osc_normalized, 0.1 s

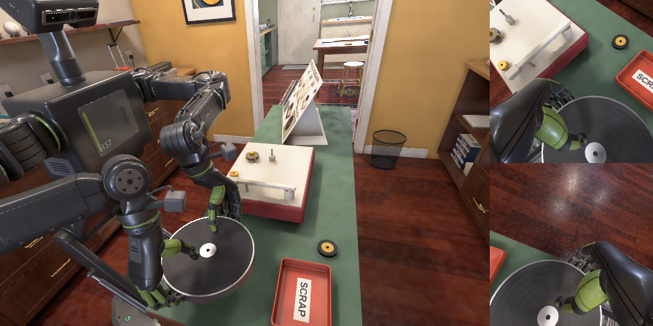R 458 -278 954, 27 41 -87, -6 -90 -43, 60, tips 15 9 124, 21 84 126, 4 84 125, -13 85 122, -27 83 111. L 481 -134 953, 12 -47 -88, -24 -87 43, 60, tips 15 -9 124, 21 -85 125, 4 -85 125, -12 -85 122, -27 -86 110. Base. Camera 691 -486 1377, -32 77 -55, 94 32 -9

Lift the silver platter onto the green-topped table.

[-0.005, -0.001, -0.108, 0.000, 0.000, 0.000, 0.08, 0.000, 0.000, 0.000, 0.000, 0.000, 0.000, 0.000, 0.000, 0.000, 0.000, 0.000, 0.000, 0.000, 0.000, 0.000, 0.003, -0.003, -0.107, 0.000, 0.000, 0.000, 0.06, 0.000, 0.000, 0.000, 0.000, 0.000, 0.000, 0.000, 0.000, 0.000, 0.000, 0.000, 0.000, 0.000, 0.000, 0.000, 0.000, 0.000, 0.000]
